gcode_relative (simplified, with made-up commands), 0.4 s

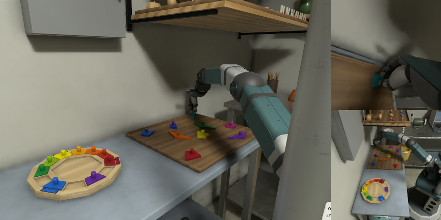R 825 -15 41, 2 -5 -100, 100 2 2, 6, tips 15 36 125, 24 59 125, 7 56 125. Base. Camera -216 356 367, 94 -20 -28, -20 -98 1

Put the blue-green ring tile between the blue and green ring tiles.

G91 G1 X0.5 Y1.0 Z28.4 A0.0 B0.0 C0.0 S0.0
